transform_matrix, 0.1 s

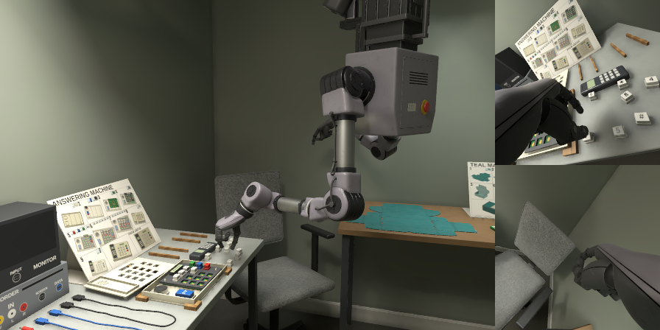R 592 -425 369, 0 0 -100, 100 0 0, 0, tips 33 78 94, 26 110 121, 5 40 64, -11 37 59, -27 36 54. L 384 393 70, 4 2 -100, -72 -69 -4, 12, tips 15 -27 125, 22 -66 126, 5 -43 74, -11 -40 66, -27 -38 59. Base. Camera -631 1177 543, 75 -65 -14, -66 -75 -1
right matrix: 0.001 1.000 0.002 0.592 1.000 -0.001 0.001 -0.425 0.001 0.002 -1.000 0.369; gripper: 0.000; thumb: 0.033 0.078 0.094; index: 0.026 0.110 0.121; middle: 0.005 0.040 0.064; ring: -0.011 0.037 0.059; little: -0.027 0.036 0.054
left matrix: 0.695 -0.718 0.037 0.384 -0.719 -0.695 0.020 0.393 0.011 -0.040 -0.999 0.070; gripper: 0.012; thumb: 0.015 -0.027 0.125; index: 0.022 -0.066 0.126; middle: 0.005 -0.043 0.074; ring: -0.011 -0.040 0.066; little: -0.027 -0.038 0.059
base: 0.000 0.000 0.000

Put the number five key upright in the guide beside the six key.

right matrix: 0.001 1.000 0.001 0.592 1.000 -0.001 0.001 -0.425 0.001 0.001 -1.000 0.369; index: 0.027 0.110 0.121
left matrix: 0.669 -0.743 0.009 0.390 -0.743 -0.669 0.004 0.352 0.004 -0.009 -1.000 0.064; index: 0.023 -0.065 0.126
